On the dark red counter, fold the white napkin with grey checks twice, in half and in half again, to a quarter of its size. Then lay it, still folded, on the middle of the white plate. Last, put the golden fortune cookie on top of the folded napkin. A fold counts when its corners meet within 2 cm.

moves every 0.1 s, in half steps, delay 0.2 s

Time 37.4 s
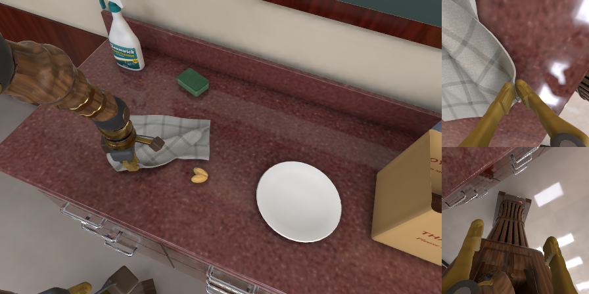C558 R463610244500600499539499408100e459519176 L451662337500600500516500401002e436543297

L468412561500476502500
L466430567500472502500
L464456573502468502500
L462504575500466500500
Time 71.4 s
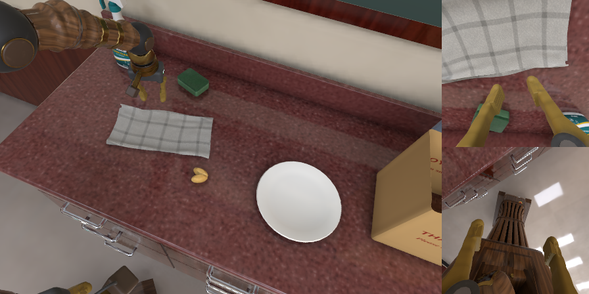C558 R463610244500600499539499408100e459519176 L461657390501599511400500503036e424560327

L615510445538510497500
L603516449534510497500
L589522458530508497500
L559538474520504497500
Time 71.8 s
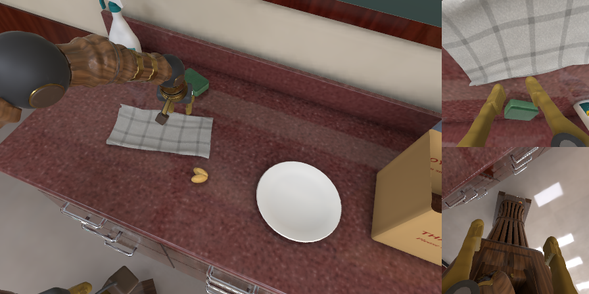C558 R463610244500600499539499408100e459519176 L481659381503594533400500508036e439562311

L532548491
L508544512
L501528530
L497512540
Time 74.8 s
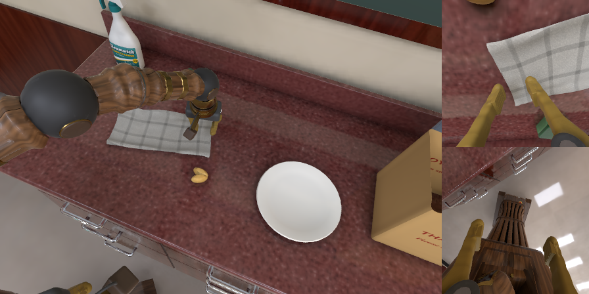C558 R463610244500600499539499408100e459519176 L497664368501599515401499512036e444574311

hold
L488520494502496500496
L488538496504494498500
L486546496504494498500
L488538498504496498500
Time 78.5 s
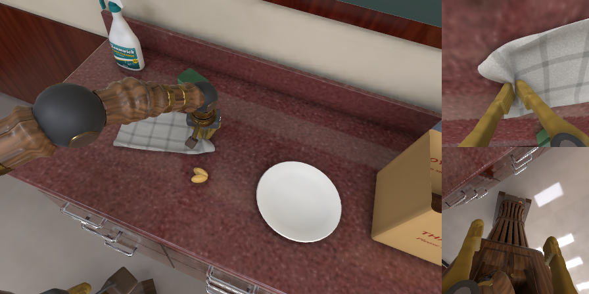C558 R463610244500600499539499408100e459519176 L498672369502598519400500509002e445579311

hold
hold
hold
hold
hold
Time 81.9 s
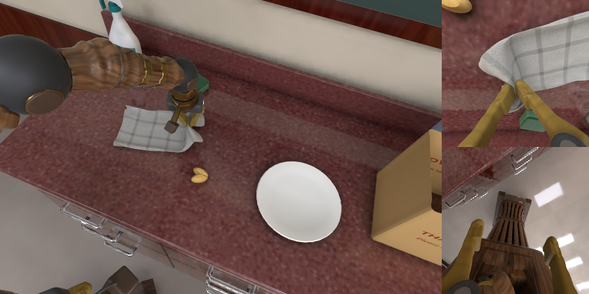C558 R463610244500600499539499408100e459519176 L486657369502598518400500509002e440560310

hold
hold
hold
hold
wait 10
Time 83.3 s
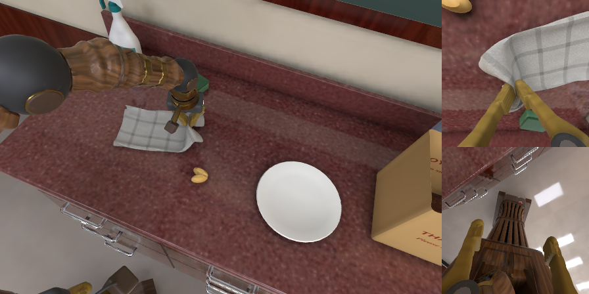C558 R463610244500600499539499408100e459519176 L486657369502598518400500509002e440560310

hold
hold
hold
hold
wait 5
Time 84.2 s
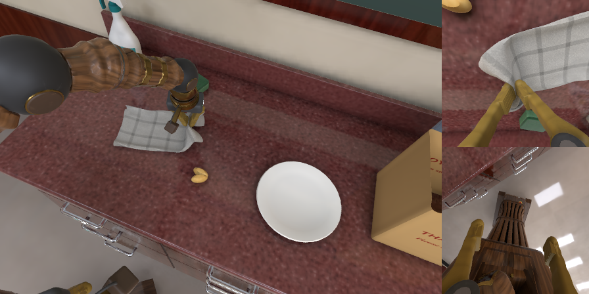C558 R463610244500600499539499408100e459519176 L486657369502598518400500509002e440560310

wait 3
L482478498
L468458501
L454434503
L444424504502502500500
L440420504
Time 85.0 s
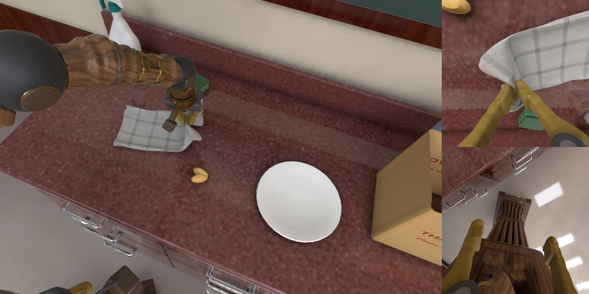C558 R463610244500600499539499408100e459519176 L484655370502598518400501509002e438557310

L434428504
L428462506
L422502506
L420540506
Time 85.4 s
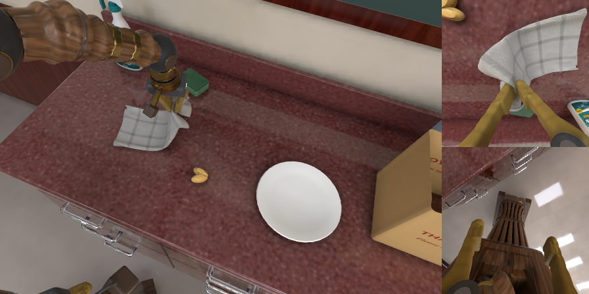C558 R463610244500600499539499408100e459519176 L475642370503598519400501510002e431545308

L426558506
L432564504
L440558504
L458540501
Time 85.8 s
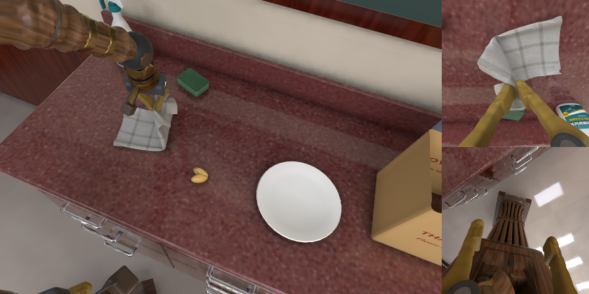C558 R463610244500600499539499408100e459519176 L461647372503598519400501510002e425542312

L478518501
hold
hold
hold
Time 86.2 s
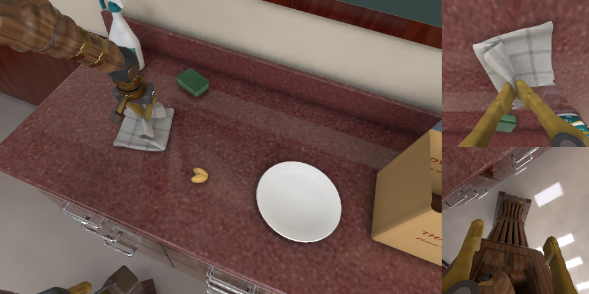C558 R463610244500600499539499408100e459519176 L455654372502598519400501510002e424544315

hold
hold
hold
hold
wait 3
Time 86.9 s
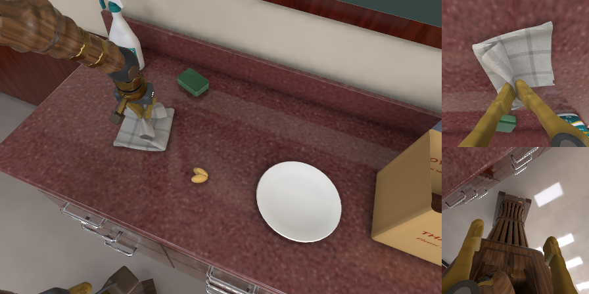C558 R463610244500600499539499408100e459519176 L455654372502598519400501510002e424544315

hold
hold
hold
hold
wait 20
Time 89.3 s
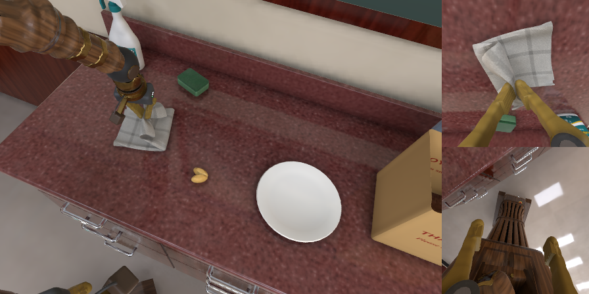C558 R463610244500600499539499408100e459519176 L455654372502598519400501510002e424544315

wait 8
Le530530497
Le544534485
Le557540474
L496498498e565544468
Le567548466
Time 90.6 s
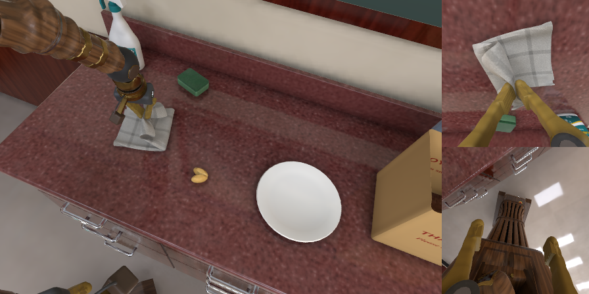C558 R463610244500600499539499408100e459519176 L455654372502598519400500510002e425544314

Le567554464
Le567560462
Le567564460
Le567572460
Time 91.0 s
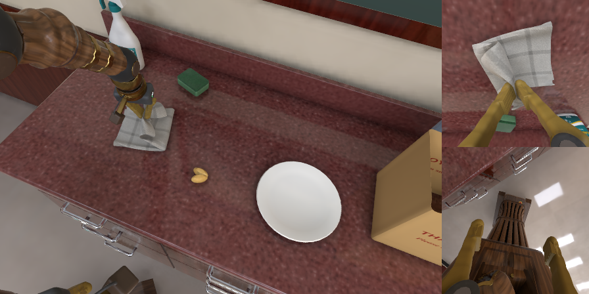C558 R463610244500600499539499408100e459519176 L455654372502598519400500510002e435548306

Le561572464
L490504500500500490500
L484510500499500478500
L474516503497498466500
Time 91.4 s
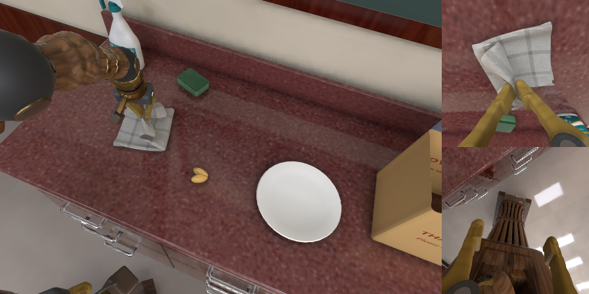C558 R463610244500600499539499408100e459519176 L455654372502598519400500510002e442554300

L472518503497498460500
L470518503497498460500
L472518501497500460500e403494597
L470518501497500460500e391508599
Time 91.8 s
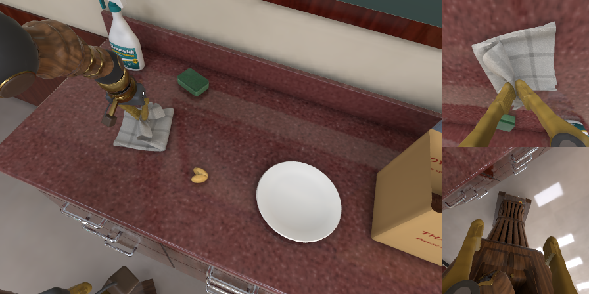C558 R463610244500600499539499408100e459519176 L453657373517597518402516509002e433548309

L470518499497500458500e381522597
L470518499497500458500e376536591
L472518499497500460500e382552579
L472518499497500460500
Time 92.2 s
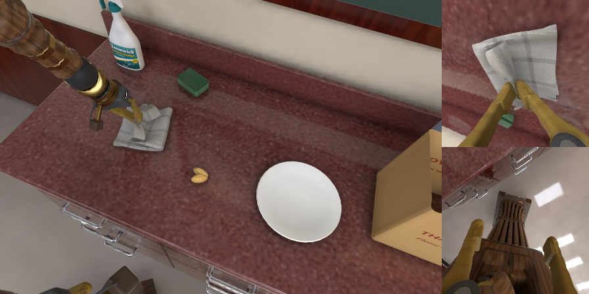C558 R463610244500600499539499408100e459519176 L448661373543589515410542508002e402545331

L474516499497500460500
L474514497497500462500
L476512497497500466500
L482508496499500476500
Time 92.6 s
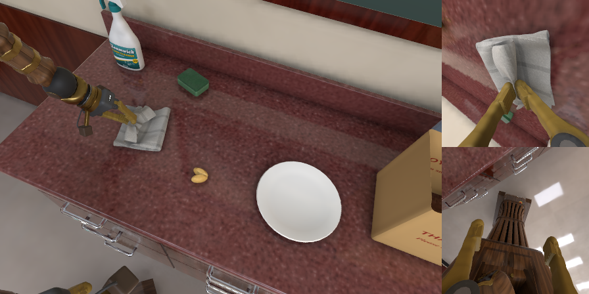C558 R463610244500600499539499408100e459519176 L444664373562577514422562507002e382554340

hold
hold
hold
hold
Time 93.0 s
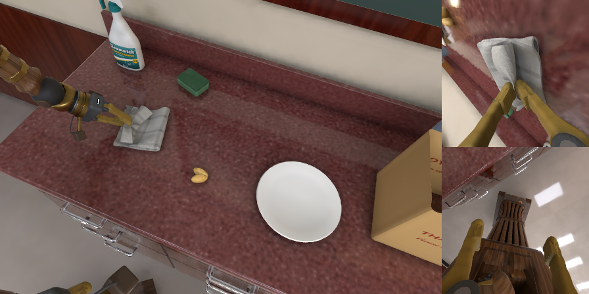C558 R463610244500600499539499408100e459519176 L442666374572568513431572506002e376559342

hold
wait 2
L498498496500500510534
L500498494501500520500
L502500492501502530500
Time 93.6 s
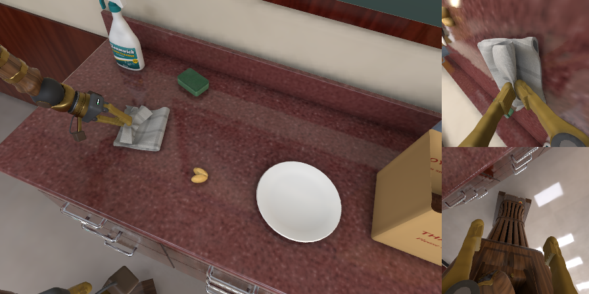C558 R463610244500600499539499408100e459519176 L442666373571569513430571506002e376559342

L502502490503502538500
L500504492503502542500
L498506494503500546500
L496506496505500546500
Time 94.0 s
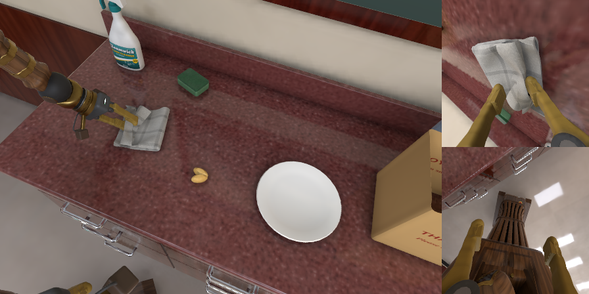C558 R463610244500600499539499408100e459519176 L443666373559580513419558507036e383554340

L498506498505498546500
L498508498505498546500
L500508498505500546500
L500510496505500544500
